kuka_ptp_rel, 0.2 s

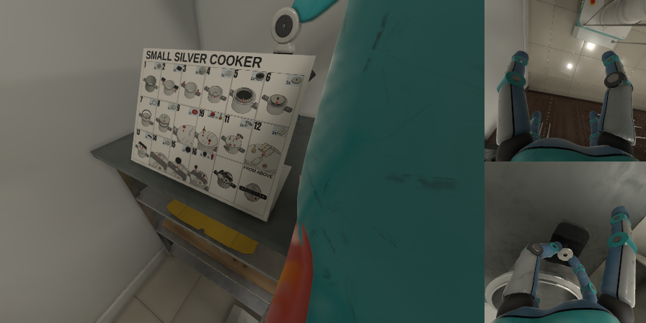R joints 8 107 -41 106 99 -53 -64, 288 -585 94, 1 0 -100, 31 95 0, 17, tips 0 -16 123, 83 0 118, 0 15 122, -84 0 118. L joints 63 82 -69 140 -95 80 -48, 300 297 166, 0 0 -100, -50 -87 0, 126, tips 0 73 123, 73 0 123, 0 -73 123, -73 0 123. Torso joints 505. Base. Head -60 38. Camera 120 -75 291, 39 -68 -62, -87 -50 0

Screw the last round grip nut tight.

R: PTP_REL {A1 0.00, A2 -0.01, A3 0.00, A4 0.00, A5 -0.05, A6 0.01, A7 1.14}
R: GRIP(2.6)
R: SET_index({index_x -2.9, index_y 0.0, index_z 1.6})
R: SET_ring({ring_x 2.0, ring_y 0.0, ring_z 1.0})
